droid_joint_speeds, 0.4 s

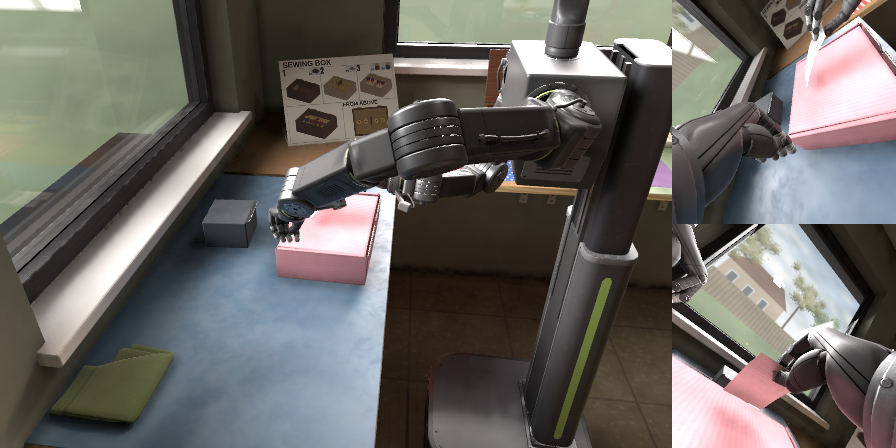R joints 7 13 -53 115 110 58 -108, 485 -6 173, 85 0 -53, 53 -2 85, 0, tips 13 33 104, 18 40 104, 3 42 102, -10 42 101, -23 41 91. L joints 111 46 -140 94 -31 21 120, 549 192 147, 5 -7 -100, -50 86 -9, 0, tips 11 -56 95, 17 -34 102, 3 -39 102, -10 -42 102, -23 -44 91. Torso joints 727. Base. Camera 295 1093 753, 15 -84 -52, -98 -17 -1

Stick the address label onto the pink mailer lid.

[0.01, -0.03, 0.02, -0.13, -0.07, -0.02, 0.19, 1.00, 0.000, 0.000, 0.000, 0.000, 0.000, 0.000, 0.000, 0.000, 0.000, 0.000, 0.000, 0.000, 0.000, 0.000, 0.000, 0.00, 0.00, 0.00, 0.00, 0.00, 0.00, 0.00, 1.00, 0.000, 0.000, 0.000, 0.000, 0.000, 0.000, 0.000, 0.000, 0.000, 0.000, 0.000, 0.000, 0.000, 0.000, 0.000, 0.000, 0.000, 0.000, 0.000]
